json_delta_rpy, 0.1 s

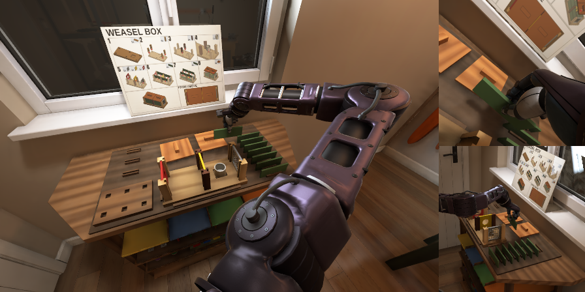R 325 -531 151, 0 -1 -100, 74 -67 0, 3, tips 13 32 105, 19 48 106, 6 47 106, -8 34 50, -18 33 45. Base. Head -59 41. Camera 93 -76 503, 39 -65 -65, -86 -52 0

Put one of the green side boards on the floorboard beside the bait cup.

{"arm": {"position": {"x": 1.3, "y": 20.1, "z": 6.7}, "rotation": {"roll": 0.0, "pitch": 0.0, "yaw": -0.3}, "grip": 0.00}}
